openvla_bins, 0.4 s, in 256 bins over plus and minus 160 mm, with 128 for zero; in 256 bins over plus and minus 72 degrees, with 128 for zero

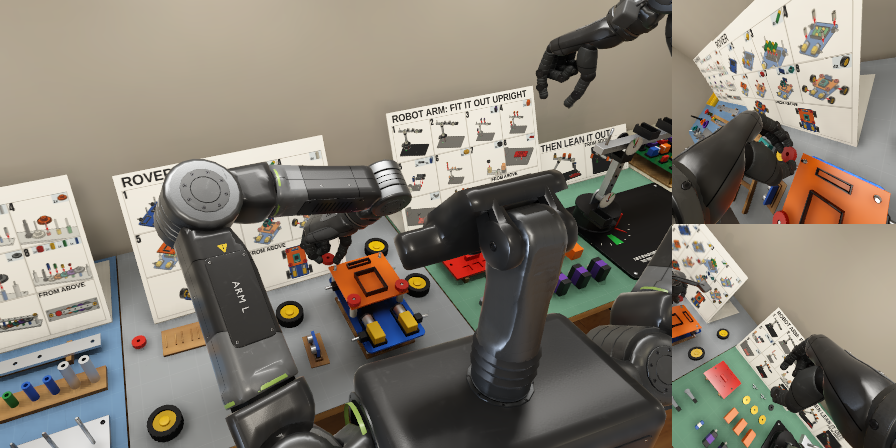R 386 -224 814, -1 77 64, -67 -48 57, 17, tips 15 24 124, 15 69 126, 6 44 74, -10 40 66, -21 40 59. L -17 63 908, 0 77 64, 95 20 -23, 17, tips 15 -28 124, 24 -61 125, 6 -60 125, -10 -43 56, -22 -42 51. Base. Camera 758, 0 -77 -64

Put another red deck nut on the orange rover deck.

128 128 128 128 128 128 48 128 128 128 128 128 128 128 128 128 128 128 128 128 128 128 136 130 134 128 128 128 7 128 128 128 128 128 128 128 128 128 128 128 128 128 128 128 128 128 128
